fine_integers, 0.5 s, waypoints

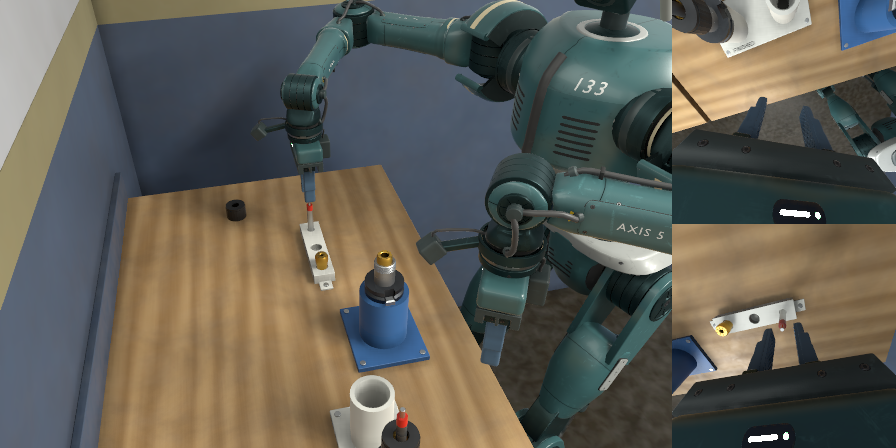R 424 -292 114, 0 0 -100, -27 -96 0, 28. L 432 261 222, 0 0 -100, -73 -69 0, 47. Base. Camera 815 621 761, -36 -72 -59, -89 46 -3
42416,-29221,11362,31124,-4253,6,2759,43206,26101,22236,-28841,12433,44,4700,0,0,0

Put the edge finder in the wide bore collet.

42397,-28977,6579,31081,-4244,-112,2459,43208,26098,22238,-28840,12434,44,4700,-5,1,0
